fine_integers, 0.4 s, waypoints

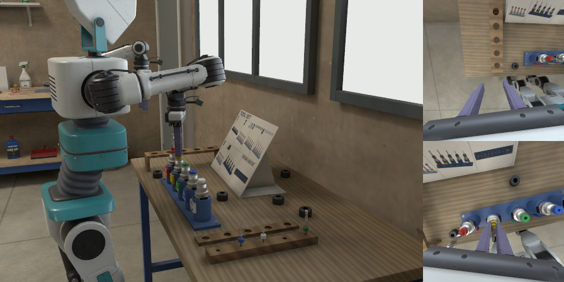R 367 47 161, 0 0 -100, -50 -86 0, 14. L 350 409 294, 0 0 -100, -2 -100 0, 54. Base. Camera -201 -1365 580, 44 87 -24, 89 -45 -1
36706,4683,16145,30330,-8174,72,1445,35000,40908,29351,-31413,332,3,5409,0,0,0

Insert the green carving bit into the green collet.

36733,4693,16126,30334,-8173,69,3945,34995,40912,29349,-31414,332,0,5409,-2,-4,-2
